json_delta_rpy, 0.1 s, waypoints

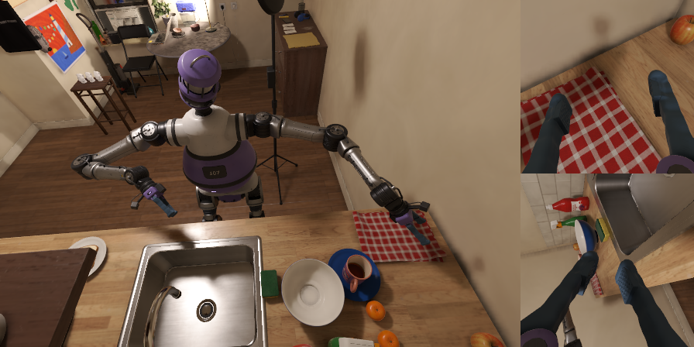R 432 -138 199, 63 64 -44, -51 -8 -85, 22. L 574 809 164, 46 69 -56, 89 -40 23, 88. Camera 925 241 1004, -63 -1 -78, 6 100 -6

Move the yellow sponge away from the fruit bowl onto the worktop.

{"right": {"position": {"x": 0.2, "y": 0.4, "z": -0.4}, "rotation": {"roll": 0.0, "pitch": 0.1, "yaw": 0.4}}, "left": {"position": {"x": -26.2, "y": -108.6, "z": 20.0}, "rotation": {"roll": -22.9, "pitch": -7.3, "yaw": 11.5}}}
